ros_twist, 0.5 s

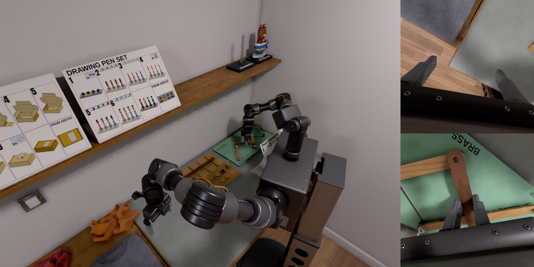R 418 -536 70, 0 0 -100, -48 88 0, 22. L 447 448 360, 0 0 -100, 0 -100 0, 110. Base. Camera 7 826 1201, 42 -69 -59, -87 -49 -4

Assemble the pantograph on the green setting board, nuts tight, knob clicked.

right_twist: {linear: {x: 0.000, y: -0.001, z: -0.013}, angular: {x: 0.00, y: 0.00, z: 0.00}}
right_gripper: {position: 0.000}
left_twist: {linear: {x: 0.000, y: 0.000, z: 0.000}, angular: {x: 0.00, y: 0.00, z: 0.00}}
left_gripper: {position: 0.110}
cmd_vel: {linear: {x: 0.000, y: 0.000}, angular: {z: 0.000}}
